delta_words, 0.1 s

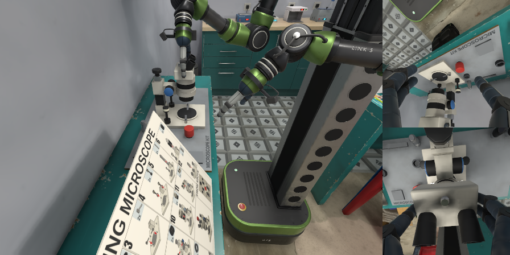R -30 255 702, 0 100 0, 5 0 100, 94, tips 0 -56 145, 12 55 146, -12 55 147. L 130 319 522, -36 87 34, -68 0 -73, 101, tips 0 60 146, 12 -59 147, -12 -59 147. Base. Camera 1279, -1 62 79, 100 2 0

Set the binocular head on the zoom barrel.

R right 0 tipaway 0 open 2t500498500i500502500m500502500 L right 0 close 20t500489500i500511500m500511500 B500500500
